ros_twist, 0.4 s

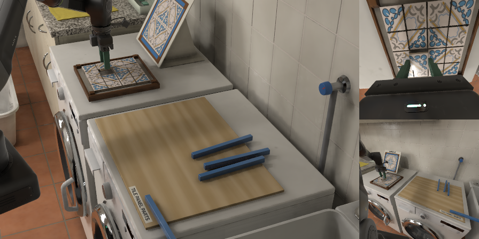R 628 317 63, 0 0 -100, -25 -97 0, 48. Base. Camera -176 -1273 928, 49 69 -54, 81 -59 -1

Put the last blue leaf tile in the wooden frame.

twist: {linear: {x: 0.002, y: -0.003, z: -0.001}, angular: {x: 0.00, y: 0.00, z: 0.00}}
gripper: {position: 0.038}
cmd_vel: {linear: {x: 0.000, y: 0.000}, angular: {z: 0.000}}
